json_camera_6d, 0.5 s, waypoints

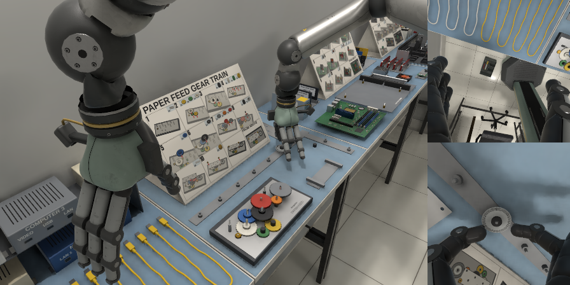R 236 5 1055, 6 85 52, 20 50 -84, 29, tips 0 -25 129, 23 102 130, 0 22 131, -23 102 129. L -98 103 410, 5 83 55, 49 -50 71, 126, tips 0 76 145, 23 -74 147, 0 -74 147, -23 -74 147. Base. Camera 1426, -5 -83 -55
{"right": {"position": [0.236, 0.005, 1.055], "rotation": [0.979, -0.149, 0.140, 0.196, 0.502, -0.842], "gripper": 0.029, "thumb": [0.000, -0.025, 0.129], "index": [0.023, 0.102, 0.130], "middle": [0.000, 0.022, 0.131], "ring": [-0.023, 0.102, 0.129]}, "left": {"position": [-0.098, 0.103, 0.410], "rotation": [-0.868, -0.233, 0.439, 0.494, -0.499, 0.712], "gripper": 0.126, "thumb": [0.000, 0.076, 0.145], "index": [0.023, -0.074, 0.147], "middle": [0.000, -0.074, 0.147], "ring": [-0.023, -0.074, 0.147]}, "base": [0.000, 0.000, 0.000]}

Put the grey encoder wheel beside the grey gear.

{"right": {"position": [0.236, 0.019, 1.065], "rotation": [0.979, -0.149, 0.140, 0.197, 0.502, -0.842], "gripper": 0.029, "thumb": [0.000, -0.024, 0.129], "index": [0.023, 0.103, 0.130], "middle": [0.000, 0.022, 0.131], "ring": [-0.023, 0.102, 0.130]}, "left": {"position": [-0.098, 0.102, 0.411], "rotation": [-0.868, -0.233, 0.439, 0.494, -0.499, 0.712], "gripper": 0.126, "thumb": [0.000, 0.076, 0.145], "index": [0.023, -0.074, 0.147], "middle": [0.000, -0.074, 0.147], "ring": [-0.023, -0.074, 0.147]}, "base": [0.000, 0.000, 0.000]}
